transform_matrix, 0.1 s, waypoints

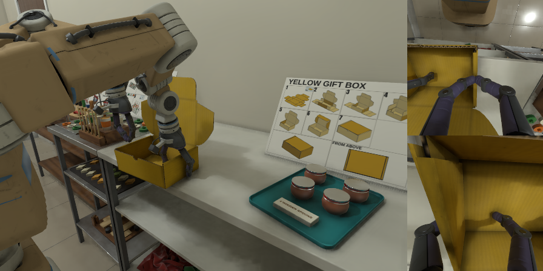R 483 -81 818, 21 5 -98, -8 100 3, 65, tips 0 -41 146, 0 40 147. L 431 105 898, 10 -3 -99, -11 99 -4, 0, tips 0 6 144, 0 -5 146. Base. Camera 4 -608 1178, 71 62 -33, 65 -76 -3
right matrix: -0.976 -0.076 0.206 0.483 -0.067 0.997 0.049 -0.081 -0.209 0.034 -0.977 0.818; gripper: 0.065; thumb: 0.000 -0.041 0.146; index: 0.000 0.040 0.147
left matrix: -0.988 -0.115 0.104 0.431 -0.118 0.993 -0.027 0.105 -0.100 -0.039 -0.994 0.898; gripper: 0.000; thumb: 0.000 0.006 0.144; index: 0.000 -0.005 0.146
base: 0.000 0.000 0.000

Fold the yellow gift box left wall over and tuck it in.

right matrix: -0.976 -0.072 0.204 0.481 -0.071 0.997 0.012 -0.082 -0.204 -0.003 -0.979 0.807; gripper: 0.073; thumb: 0.000 -0.040 0.145; index: 0.000 0.049 0.149
left matrix: -0.975 -0.219 0.037 0.453 -0.222 0.967 -0.127 0.121 -0.008 -0.132 -0.991 0.933; gripper: 0.013; thumb: 0.000 0.016 0.146; index: 0.000 -0.015 0.147
